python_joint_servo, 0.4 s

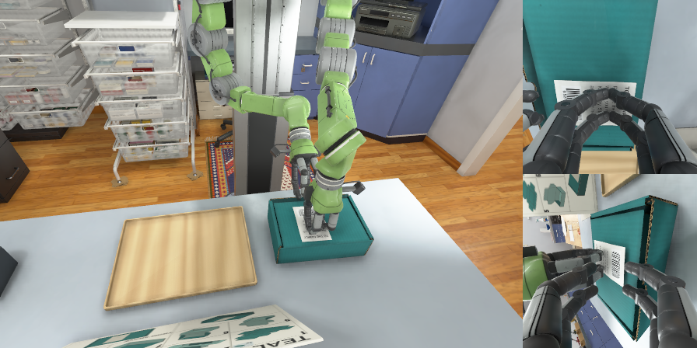R joints -39 -14 31 86 -18 -72 -114, 553 20 998, 82 -1 -57, -57 1 -82, 37, tips 19 -25 146, 18 28 146, -18 26 146, -18 -26 146. L joints -18 44 22 23 33 -106 -130, 644 20 971, 2 0 -100, 100 -2 2, 0, tips 19 3 146, 18 -7 145, -18 -5 146, -18 5 146. Torso joints 831. Base. Camera 1031 -207 1500, -74 15 -65, 15 99 5
right.servo_j([-0.689, -0.252, 0.549, 1.498, -0.308, -1.251, -1.987])
right.gripper.move(0.037)
right.move_thumb(0.019, -0.025, 0.146)
right.move_index(0.018, 0.028, 0.146)
right.move_middle(-0.018, 0.026, 0.146)
right.move_ring(-0.018, -0.026, 0.146)
left.servo_j([-0.306, 0.770, 0.378, 0.402, 0.585, -1.858, -2.266])
left.gripper.move(0.000)
left.move_thumb(0.019, 0.003, 0.146)
left.move_index(0.018, -0.007, 0.145)
left.move_middle(-0.018, -0.005, 0.146)
left.move_ring(-0.018, 0.005, 0.146)
torso.move(0.831)
base.move(0.000, 0.000, 0.000)

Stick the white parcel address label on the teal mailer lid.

right.servo_j([-0.692, -0.255, 0.554, 1.501, -0.304, -1.267, -1.981])
right.gripper.move(0.033)
right.move_thumb(0.019, -0.024, 0.146)
right.move_index(0.018, 0.026, 0.146)
right.move_middle(-0.018, 0.024, 0.147)
right.move_ring(-0.018, -0.025, 0.147)
left.servo_j([-0.304, 0.781, 0.338, 0.391, 0.576, -1.826, -2.284])
left.move_thumb(0.019, -0.008, 0.141)
left.move_index(0.018, 0.011, 0.138)
left.move_middle(-0.018, 0.012, 0.138)
left.move_ring(-0.018, -0.012, 0.138)
torso.move(0.830)
